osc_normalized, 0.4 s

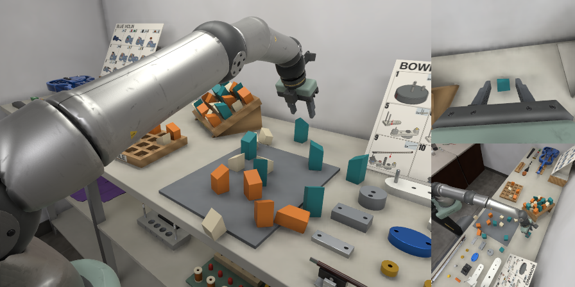R 475 -715 102, 20 -46 -87, -92 -39 0, 54. Base. Camera -256 -128 406, 85 -34 -41, -38 -92 -4

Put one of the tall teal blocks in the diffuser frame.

[0.000, -0.007, -0.114, -0.001, 0.014, 0.000, 0.02, 0.000, 0.000, 0.000]
